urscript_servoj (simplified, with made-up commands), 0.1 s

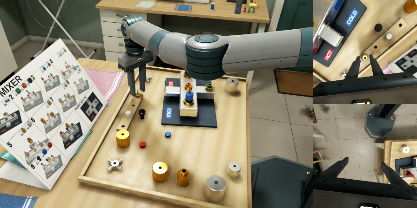R joints 85 43 -58 124 -76 116 -97, 476 -215 264, 0 0 -100, 0 100 0, 128. L joints 86 35 -93 69 89 -84 10, 738 300 54, 0 0 -100, 41 91 0, 37. Torso joints 747. Base. Camera 300 1063 687, 33 -71 -63, -91 -42 0
right: servoj([1.4888, 0.7447, -1.0126, 2.1615, -1.3297, 2.0181, -1.6873])
right: rq_move(0)
left: servoj([1.4968, 0.6146, -1.6230, 1.2056, 1.5474, -1.4589, 0.1765])
left: rq_move(182)
set_torso([0.747])
set_base([0.000, 0.000, 0.0000])

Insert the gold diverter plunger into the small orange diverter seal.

left: servoj([1.4881, 0.6121, -1.6238, 1.2016, 1.5428, -1.4506, 0.1757])
set_base([0.000, 0.000, 0.0003])
